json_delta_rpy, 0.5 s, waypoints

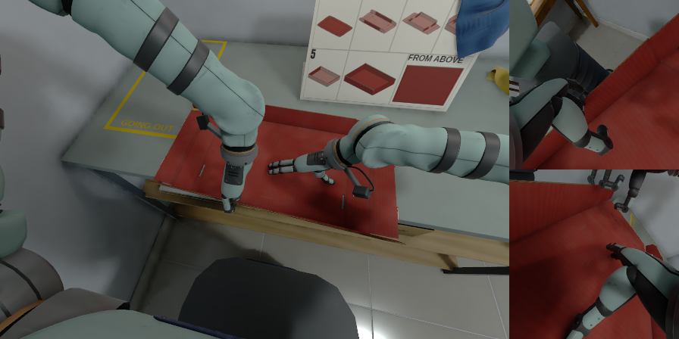R 421 -38 775, 1 -1 -100, 5 100 -1, 81, tips 12 -32 89, 22 122 80, -1 126 88. L 345 108 825, 21 0 -98, 98 0 21, 31, tips 13 -12 91, 13 -75 93, 3 -36 52. Base. Head 12 48. Camera 196 17 1237, 44 14 -89, 20 -98 -5

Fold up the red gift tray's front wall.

{"right": {"position": {"x": -1.1, "y": -1.9, "z": -10.8}, "rotation": {"roll": -0.9, "pitch": 0.6, "yaw": 0.2}, "grip": 0.99, "thumb": {"thumb_x": 0.4, "thumb_y": 0.8, "thumb_z": 0.7}, "index": {"index_x": 0.0, "index_y": 0.6, "index_z": 0.3}, "middle": {"middle_x": 3.5, "middle_y": -11.9, "middle_z": 10.6}}, "left": {"position": {"x": 14.9, "y": -3.1, "z": 0.0}, "rotation": {"roll": 0.1, "pitch": 2.4, "yaw": 0.3}, "grip": 0.19, "thumb": {"thumb_x": 0.0, "thumb_y": -0.2, "thumb_z": 0.0}, "index": {"index_x": 0.1, "index_y": 8.0, "index_z": -2.4}, "middle": {"middle_x": 0.0, "middle_y": -0.1, "middle_z": 0.0}}, "base": {"forward": -0.8, "left": -0.1, "turn_left": 0.0}, "head": {"pan": -0.2, "tilt": 0.0}}
